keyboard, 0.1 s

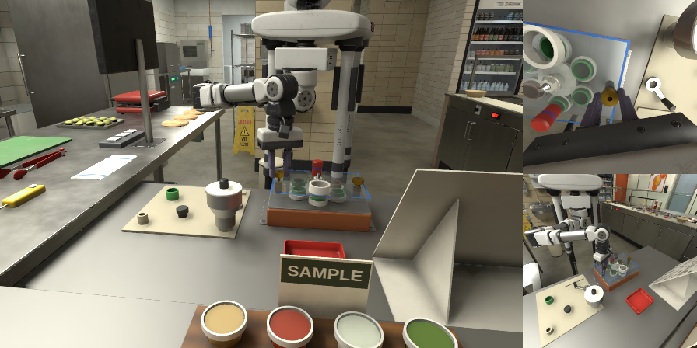R 51 305 816, 0 100 0, -96 0 -28, 29. Base. Camera 418, 0 36 93, 100 -1 0

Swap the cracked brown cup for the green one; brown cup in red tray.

> a1 r5 x10
